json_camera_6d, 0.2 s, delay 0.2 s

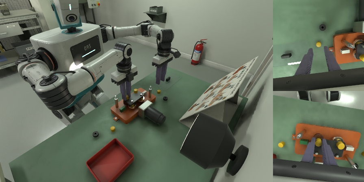R -54 29 738, 1 77 64, 69 -47 56, 21. L 143 -64 825, 1 77 63, -69 46 -56, 36. Base. Camera 575, -1 -77 -64
{"right": {"position": [-0.054, 0.029, 0.738], "rotation": [-0.728, -0.433, 0.532, 0.686, -0.469, 0.556], "gripper": 0.021}, "left": {"position": [0.143, -0.064, 0.825], "rotation": [0.724, 0.432, -0.537, -0.690, 0.462, -0.558], "gripper": 0.036}, "base": [0.000, 0.000, 0.000]}

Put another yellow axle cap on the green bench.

{"right": {"position": [-0.054, 0.021, 0.731], "rotation": [-0.728, -0.433, 0.532, 0.686, -0.469, 0.556], "gripper": 0.000}, "left": {"position": [0.143, -0.064, 0.825], "rotation": [0.724, 0.432, -0.537, -0.690, 0.462, -0.558], "gripper": 0.036}, "base": [0.000, 0.000, 0.000]}
